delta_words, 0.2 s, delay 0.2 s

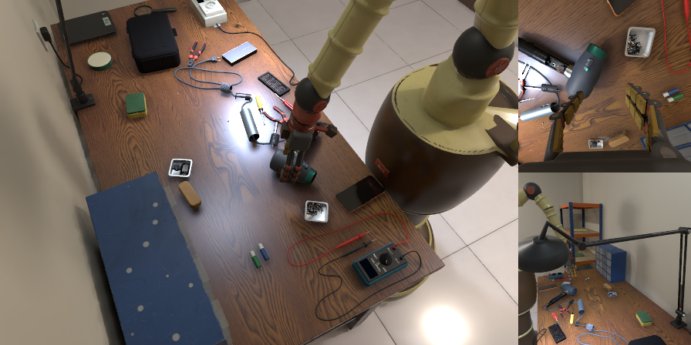R 91 899 647, -13 99 0, -2 0 -100, 88. Camera 1020, 1 82 57, 100 -1 0

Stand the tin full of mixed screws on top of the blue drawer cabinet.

R right 77 down 13 near 73 cw 5 tipleft 1 close 1
